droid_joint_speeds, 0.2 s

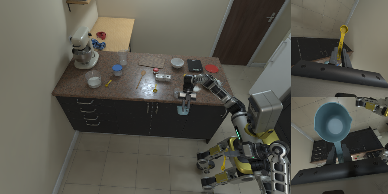R joints 113 42 -78 81 -53 92 -37, 461 -126 324, 2 57 -82, -100 4 0, 19. L joints 140 59 -67 114 114 -107 -18, 311 220 427, 64 -17 -75, 77 17 62, 13. Torso joints 402. Base. Camera 731 573 1213, 0 -67 -74, -100 -4 3

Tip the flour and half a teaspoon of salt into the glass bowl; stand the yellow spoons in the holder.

[0.00, -0.02, -0.01, -0.02, 0.00, 0.00, -0.01, 1.00, -0.02, 0.00, -0.01, 0.00, -0.01, 0.01, -0.01, 1.00, 0.000, -0.034, 0.001, 0.27]
